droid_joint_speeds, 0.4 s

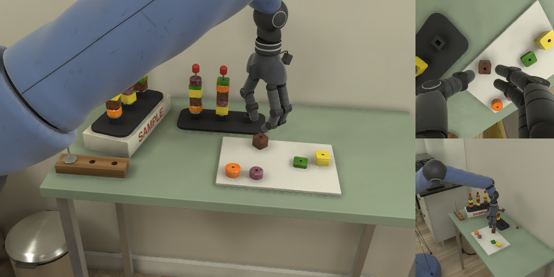R joints -24 126 0 101 -58 27 -101, 631 -700 93, -3 -1 -100, -79 -61 3, 37, tips 0 -30 176, 15 29 178, -15 29 178. Torso joints 605. Base. Camera -337 -565 674, 83 0 -56, 1 -100 1

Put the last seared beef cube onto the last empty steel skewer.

[-0.03, -0.03, -0.02, 0.02, 0.05, -0.06, -0.04, 0.76, 0.000, 0.000, 0.000, 0.000, 0.000, 0.000, 0.000, 0.000, 0.000, 0.000, 0.000, 0.000, 0.000]
